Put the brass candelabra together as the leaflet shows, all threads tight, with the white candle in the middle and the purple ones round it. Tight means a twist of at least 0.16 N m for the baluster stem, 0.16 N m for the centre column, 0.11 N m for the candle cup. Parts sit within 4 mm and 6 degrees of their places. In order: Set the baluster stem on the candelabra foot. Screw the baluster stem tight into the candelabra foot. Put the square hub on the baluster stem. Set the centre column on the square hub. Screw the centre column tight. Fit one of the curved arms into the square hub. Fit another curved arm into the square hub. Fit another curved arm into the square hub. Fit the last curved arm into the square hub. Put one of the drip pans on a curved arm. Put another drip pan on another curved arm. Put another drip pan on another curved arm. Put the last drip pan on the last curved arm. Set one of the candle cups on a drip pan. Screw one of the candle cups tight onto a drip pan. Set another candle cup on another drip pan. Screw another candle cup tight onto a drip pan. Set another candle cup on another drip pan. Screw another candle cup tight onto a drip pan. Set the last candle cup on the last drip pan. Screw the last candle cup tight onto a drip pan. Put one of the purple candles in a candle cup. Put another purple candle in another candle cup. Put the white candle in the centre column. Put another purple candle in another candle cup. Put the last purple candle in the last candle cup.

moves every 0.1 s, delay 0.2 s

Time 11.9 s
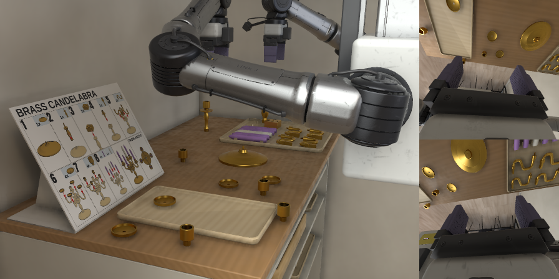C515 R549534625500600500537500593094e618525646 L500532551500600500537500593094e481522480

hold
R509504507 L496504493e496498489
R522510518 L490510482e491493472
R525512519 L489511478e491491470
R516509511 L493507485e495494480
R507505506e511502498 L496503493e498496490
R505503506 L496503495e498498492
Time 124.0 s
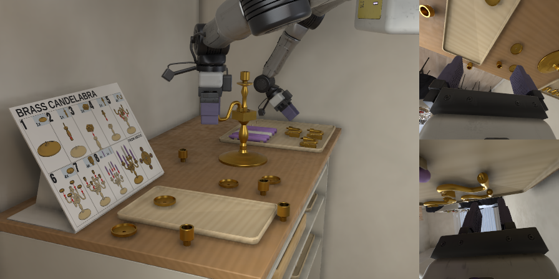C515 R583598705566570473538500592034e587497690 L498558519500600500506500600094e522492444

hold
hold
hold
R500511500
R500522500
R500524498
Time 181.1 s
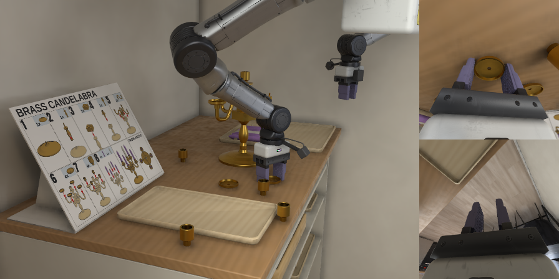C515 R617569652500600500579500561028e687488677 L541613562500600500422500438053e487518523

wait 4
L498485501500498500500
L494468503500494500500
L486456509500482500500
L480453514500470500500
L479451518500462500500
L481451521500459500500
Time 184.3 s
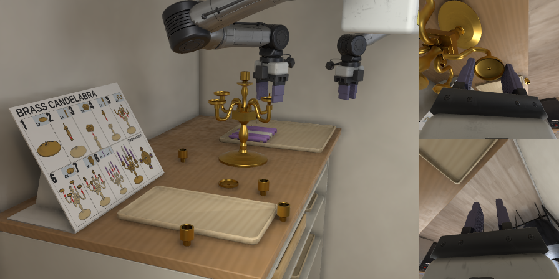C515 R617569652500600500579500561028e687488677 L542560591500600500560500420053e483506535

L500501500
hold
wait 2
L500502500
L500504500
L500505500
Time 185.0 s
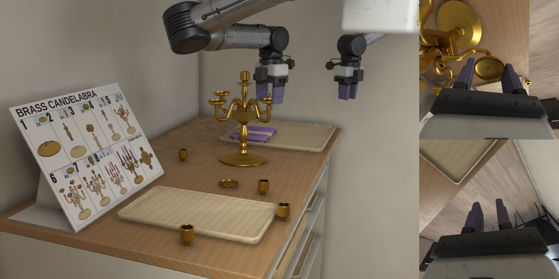C515 R617569652500600500579500561028e687488677 L542561591500600500560500420053e483506535

L500505500
hold
hold
hold
L500501500500500500514
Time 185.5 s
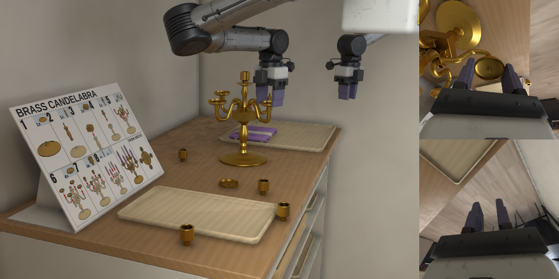C515 R617569652500600500579500561028e687488677 L542563591500600500560500420053e484507535

L500501500500500500510
hold
hold
hold
hold
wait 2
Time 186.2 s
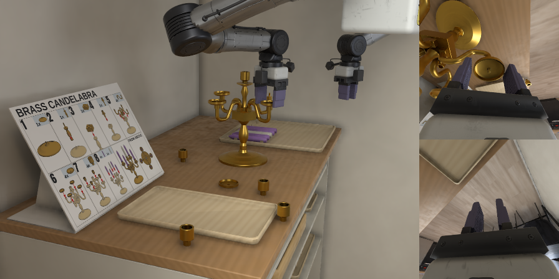C515 R617569652500600500579500561028e687488677 L542563591500600500560500420063e484507535

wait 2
L495487494500500500504
L488477486
L475487471500499500500
L466509458
L463526452
L463535453500499500500
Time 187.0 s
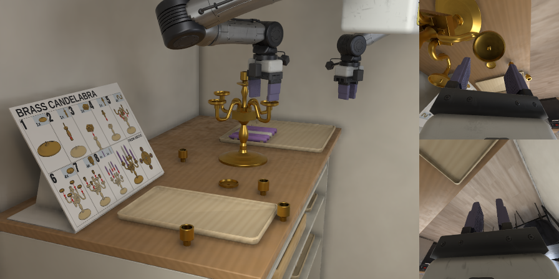C515 R617569652500600500579500561028e687488677 L535559583500600500561500420067e480503527

L466542458
L469547462500499500500e505498458
L473552467500499500500e506502471
L477555472
L484555480
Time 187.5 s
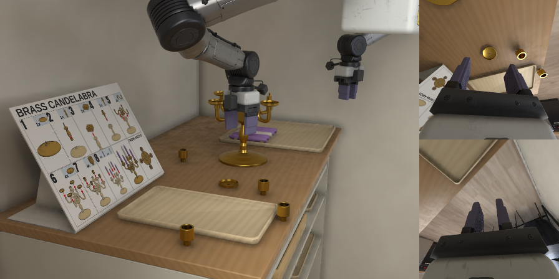C515 R617569652500600500579500561028e687488677 L517579561500600500562500421067e480501497

L491549488
L496536496
L499522499
L500510500
hold
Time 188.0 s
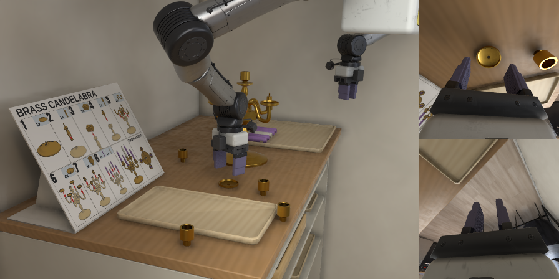C515 R617569652500600500579500561028e687488677 L511603553500600500562500421067e484508493

hold
hold
hold
L499510500
L498519500
L499521500
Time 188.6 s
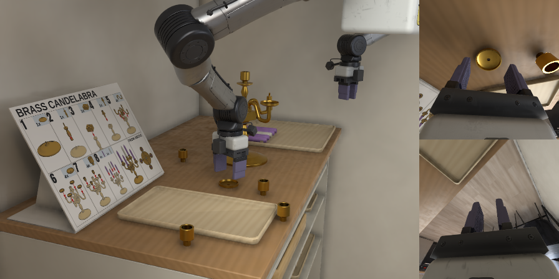C515 R617569652500600500579500561028e687488677 L511605553500600500562500421067e484509494

L500515500
R500500500
L500502500
hold
L500500500500500500460
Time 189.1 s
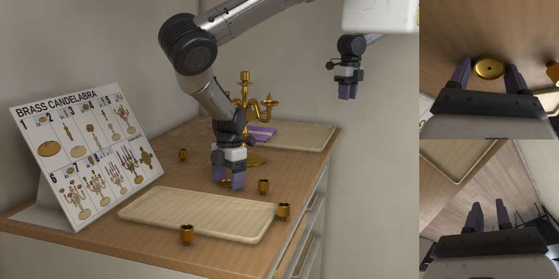C515 R617569652500600500579500561028e687488677 L511613553500600500562500421067e486513496

L500500500500500500460
L500500500500500500460
hold
L500500500500500500460
L500500500500500500490
L500500500500500500490
L500500500500500500490
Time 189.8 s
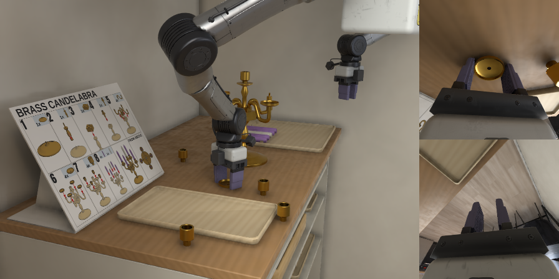C515 R617569652500600500579500561028e687488677 L510613553500600500562500421054e486513496

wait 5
L501482500
L502462500500502500500
L503445503500509500500e488470490
L508438506500516500500
L515436511499523500500
L521439515499527500500
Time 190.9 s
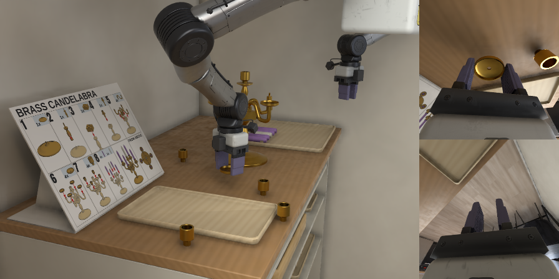C515 R617569652500600500579500561028e687488677 L511599554500600500558500418054e483507493

L527443522500529500500
L531448528500529500500
L534454535499530500500e491491552
L536459542499531500500
L534466547500530500500
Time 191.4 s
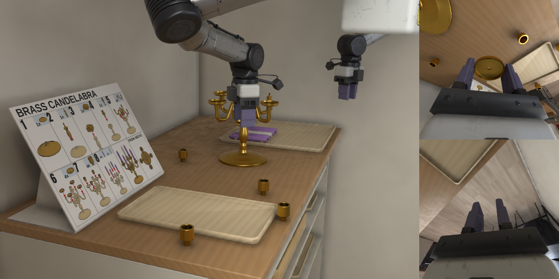C515 R617569652500600500579500561028e687488677 L523569563500600500515501401054e478497499

L533471551500530499500
L530476555500529499500
L526479559500529500500
L521484562500530500500
L517488564500530500500
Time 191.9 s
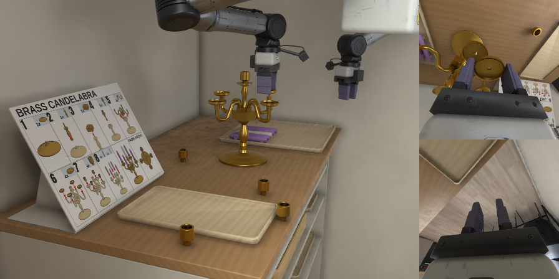C515 R617569652500600500579500561028e687488677 L540551588500600500462500408054e479493535

L511495565501525500500
L506503564501520500500
L501517551501512500500
L498528536
L497529517e510513508
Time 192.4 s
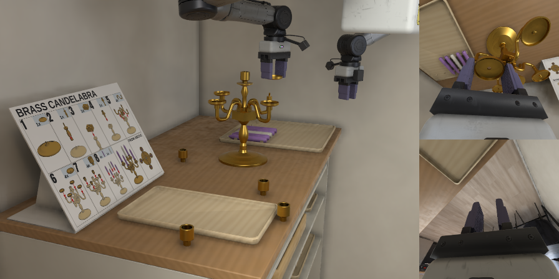C515 R617569652500600500579500561028e687488677 L548547621500600499423499436054e490488564

L498522506e505509503
L498511501
hold
L499501499
hold
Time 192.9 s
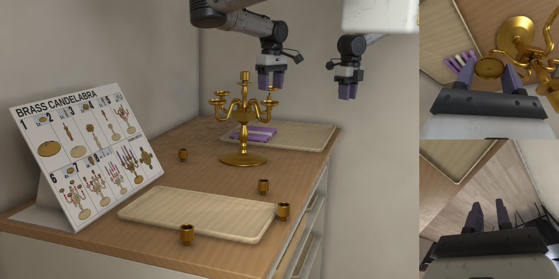C515 R617569652500600500579500561028e687488677 L547558631500600500421500439054e496493570

hold
hold
L499502500
L498505500
L498506500
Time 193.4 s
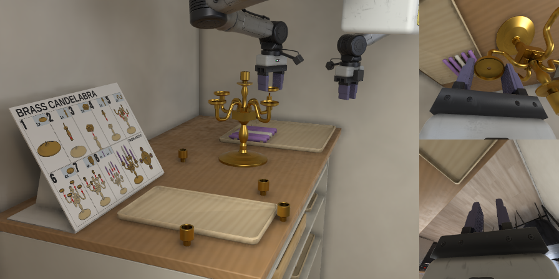C515 R617569652500600500579500561028e687488677 L547558630500600500421500439054e496493570

L499505501
L500504501
L500504500
hold
hold
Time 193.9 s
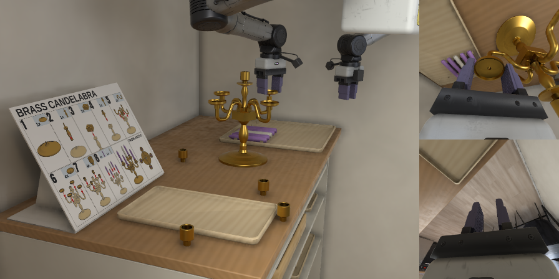C515 R617569652500600500579500561028e687488677 L547561630500600500421500439054e496495569

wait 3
L500502500
L500504500
L500506500
L500505500
hold
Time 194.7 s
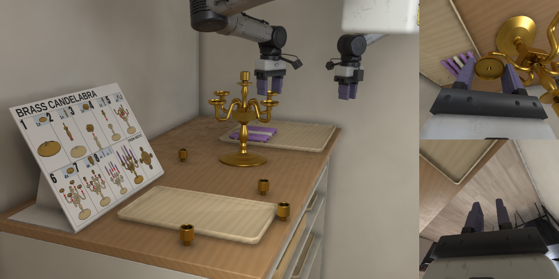C515 R617569652500600500579500561028e687488677 L546562630500600500421500439054e496495569

hold
L500502500500500500515
L500502500500500500510
hold
L500501499
hold
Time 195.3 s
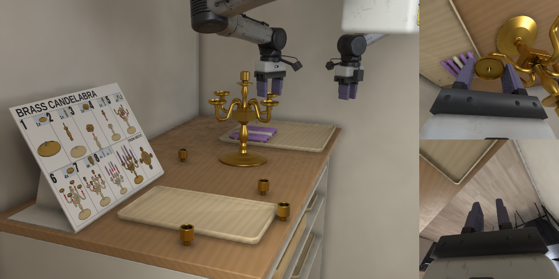C515 R617569652500600500579500561028e687488677 L546563631500600500421500439058e497496569

hold
hold
hold
hold
hold
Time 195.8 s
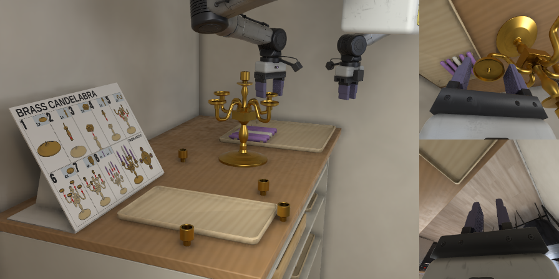C515 R617569652500600500579500561028e687488677 L546564630500600500421500439064e497496569

L503482497
L507467491500499500500
L518471475500496500500
L529489457499493500482
L534507446499490499500
L531519444500488499500
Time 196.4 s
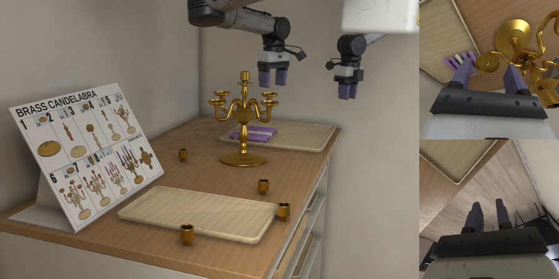C515 R617569652499600500579500561028e687488677 L550554626500600500423500437064e494492568

L526527442500488500500
L523530441500488500500
L518531441499488500500
L514531441499488500500
L510530440500489500500
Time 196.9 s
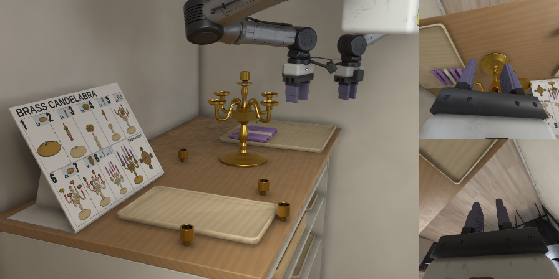C515 R617569652500600500579500561028e687488677 L565563597500600501437500422046e493504560

L507529440500489500500
L502528438500488500500
L498527438500488500500
L493526437499488500500
L489524437499488500500
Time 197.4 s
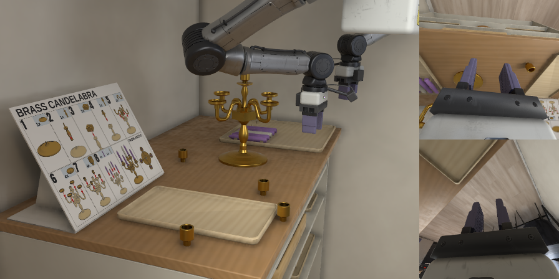C515 R617569652500600500579500561028e687488677 L570579566500600500455500411046e493520540

L484521438500488500500
L480518438500489500500e495489419
L476515439500489500500e499479410
L471513439500489500500e501468414
L466510442500491500500e503458422
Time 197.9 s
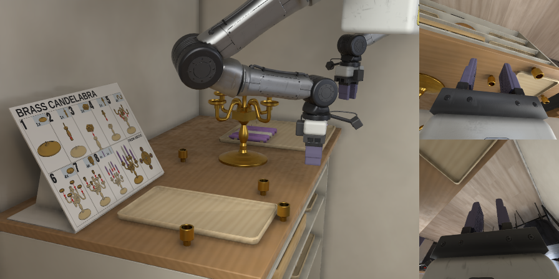C515 R617569652500600500579500561028e687488677 L563591533500600500475500403046e490522504

L463507446500494500500e504452434
L463505452500497500500
L467505461
L478508477
L491511491
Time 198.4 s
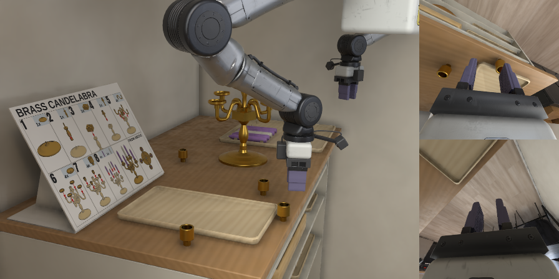C515 R617569652500600500579500561028e687488677 L546596504500600500488500401046e491501467

L499508499
hold
hold
hold
hold
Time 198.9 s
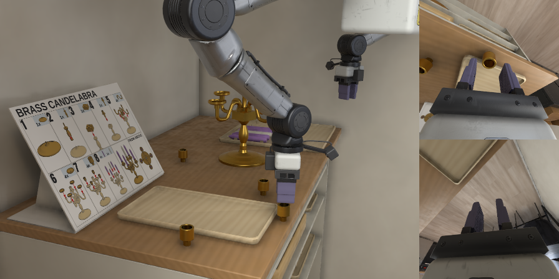C515 R618569652500600500579500561028e687488677 L541599497500600500488500401046e492497463

L499511501
L498520500
L498521500
L499515500
L500508500
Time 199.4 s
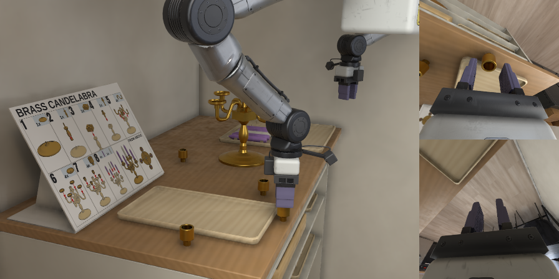C515 R617569652500600500579500561028e687488677 L540603497500600500488500401046e492499465

hold
hold
L499500499500500500460
L500500500500500500460
L500500500500500500460
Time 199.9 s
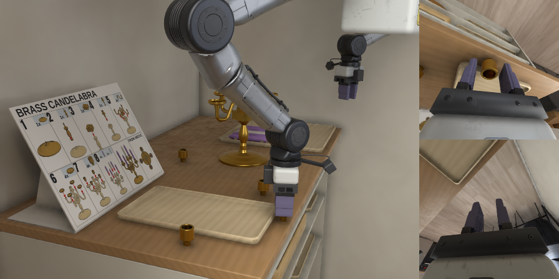C515 R617569652500600500579500561028e687488677 L540607498500600500488500401046e492502466

L500500500500500500460
L500500500500500500464
hold
L500500500
hold
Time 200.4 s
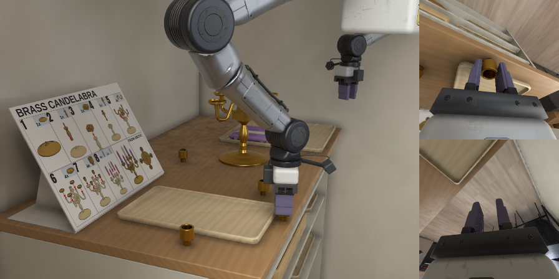C515 R617569652500600500579500561028e687488677 L540607498500600500488500401029e492502466

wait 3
L497483502500499500500
L492466505500496500500
L481454513500489500500
L472453523500480500500
L467454531500470500500
L466457534500462500500
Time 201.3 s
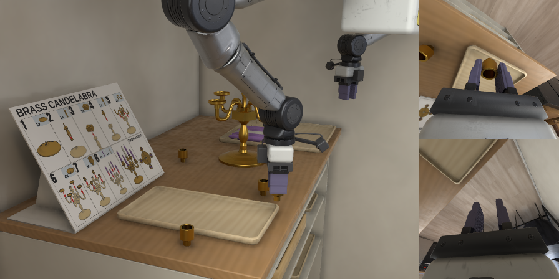C515 R617569652500600500579500561028e687488677 L535593501500600500499500400029e492493461

L466459536500457500500
L468461537500456500500
L470462539500456500500
L471463541500456500500
L473464544500456500500
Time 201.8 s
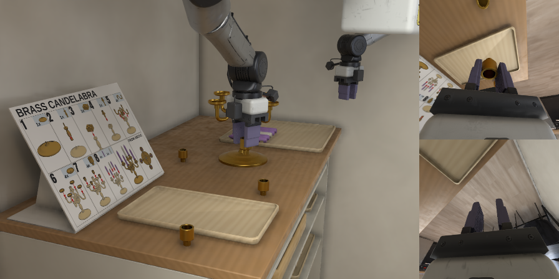C515 R617569652500600500579500561028e687488677 L518571519500600500565500424029e492480456

L476465545500457500500e485503523
L479465547500456500500e482502530
L482466548500456501500
L486468551500456501500
L490470552500456500500
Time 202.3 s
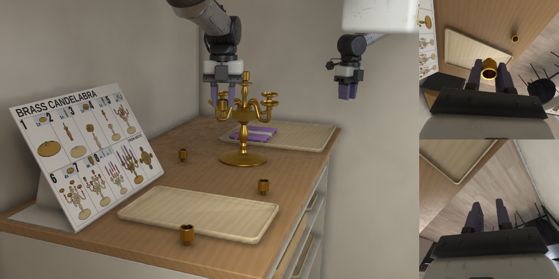C515 R617569652500600500579500561028e687488677 L505552542500600500600500494029e486480466

L495471554501456500500
L500473555501456500500e484503553
L505476555500456500500
L510478556500456500500
L516481555500456500500
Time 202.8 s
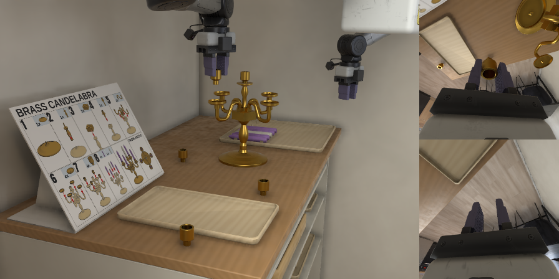C515 R617569652500600500579500561028e687488677 L502537570500600500574500567029e477483490

L522485554501456500500
L527489553501456500500e504504563
L531493551500455500500
L535498548500456500500
L539503546501457500500
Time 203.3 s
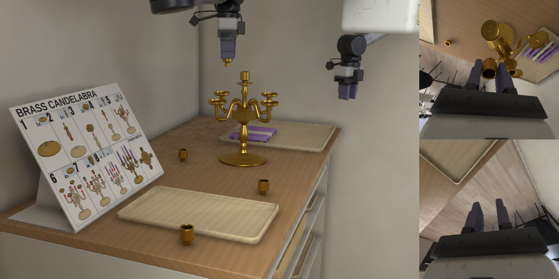C515 R617569652500600500579500561028e687488677 L512529598500600500505500600029e475485522

L543509544501460501500
L546515542500465500500e527515555
L545523537500476500500e530523547
L541529531501486500500e539551534
L532536522501493500500e538559519
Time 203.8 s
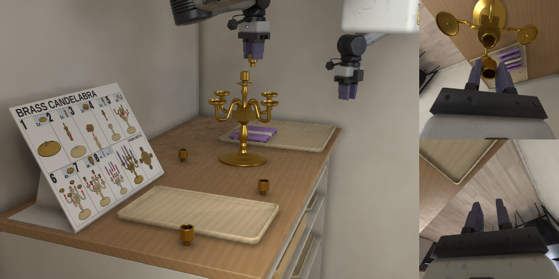C515 R617569652500600500579500561028e687488677 L534533622500600499439501579029e485492553

L524541514e529544509
L511535507
L503525502
L500514500
hold
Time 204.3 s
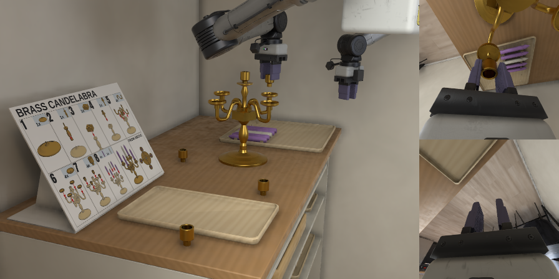C515 R617569652500600500579500561028e687488677 L547551631500600500432500574029e501512564

hold
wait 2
L500502499
L501505499
L501505499
L501504500
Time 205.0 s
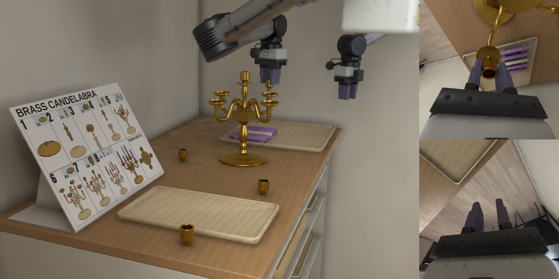C515 R617569652500600500579500561028e687488677 L547553631500600500433500574029e501514563

L500503501
L500504500
hold
hold
hold
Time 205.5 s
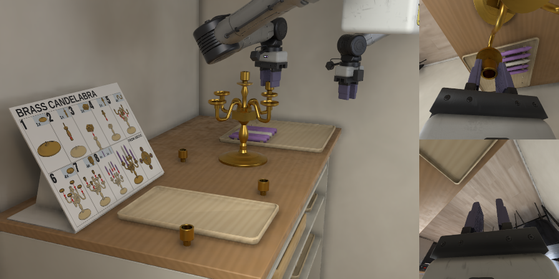C515 R617569652500600500579500561028e687488677 L547556631500600500433500574029e502515563

hold
hold
L499502500
hold
L499503499
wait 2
L499502499500523500500
L499502499500546500500e493485503
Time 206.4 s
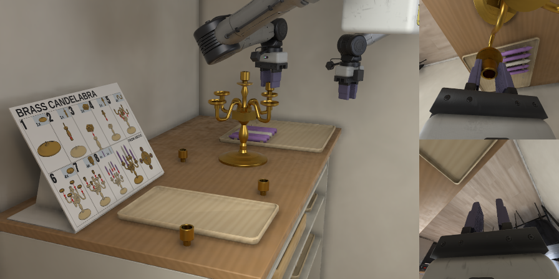C515 R618569652500600500579500561028e687488677 L547556631500600500433500574029e502515563

L499502499500557500500
L499502499500558500500
L499502499500558501500
L499502499501559500500e493483504
L499502500501559500500
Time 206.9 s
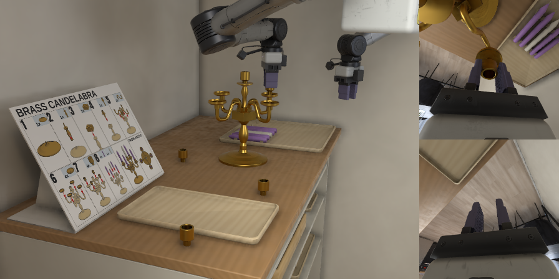C515 R617569652500600500579500561028e687488677 L547556631500600499509501600029e499509564

L499502500501559500500
L499502500500559500500
L500502500500559500500e496485504
L500502500501558500500
L500502499501559500500
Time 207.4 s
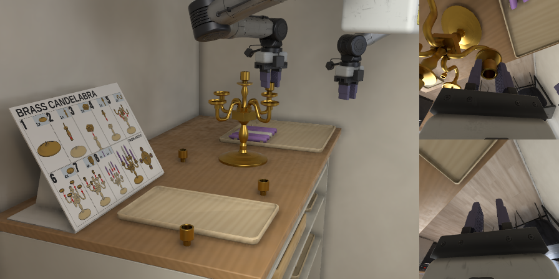C515 R617569652500600500579500561028e687488677 L547556631500600499591500542029e497501567

L500502499500558500500
L500502500500558500500e499486505
L500502499500559500500
L500501499500559500500
L500502499500559500500
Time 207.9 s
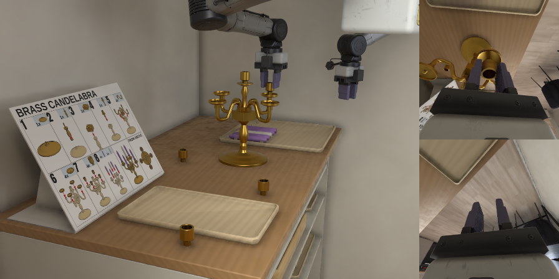C515 R617569652500600500579500561028e687488677 L547556631500600500582500443029e496494569

L500502500500558501500
L500502500500558501500e500489504
L500501500500558500500
L499501499501559500500
L500502499501558500500e500490503
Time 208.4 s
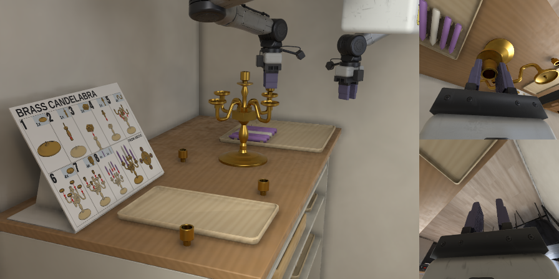C515 R617569652500600500579500561028e687488677 L547556631500600499492499400029e496489571

L500502500501558500500
L500502500501558500500
L500502499501558500500
L500502499500558500500e501492503
L500502499500558499500
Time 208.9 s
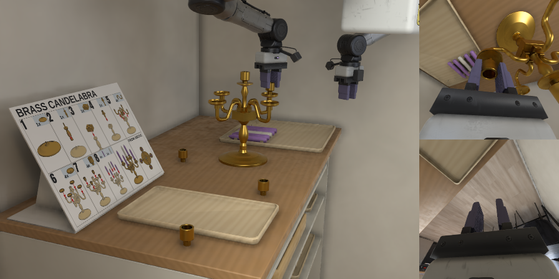C515 R617569652500600500579500561028e687488677 L547556631500600500410499457029e496484573

L500503499500554499515
L500503499500536500508
L499502499500514500500
L499502499
hold
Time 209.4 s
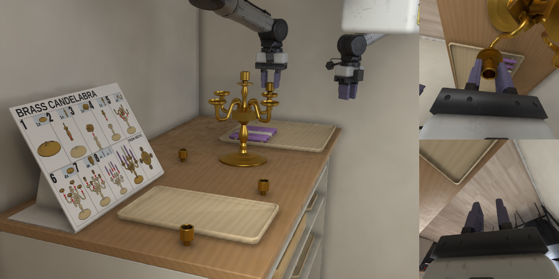C515 R618569652500600500579500561028e687488677 L547556631499600500407500538030e496481574

hold
hold
hold
L500499500500477500500e500500500
L500498500500453500500
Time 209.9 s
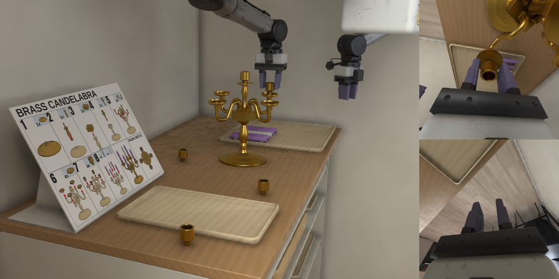C515 R617569652500600500579500561028e687488677 L547557630500600500407500538037e496481574

L500498500500442500500
L500500500500442500500e499507497
L500500500500442500500
L500500500500441500500
L500500500500441500500e499507497
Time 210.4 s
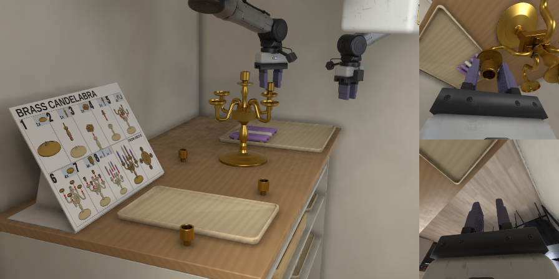C515 R617569652500600500579500561028e687488677 L547556631500600500410500456037e496483573

L500501500500442500500
L500500500500441500500
L500500500500441500500
L500500500500442500500e500509497
L500500500500442500500
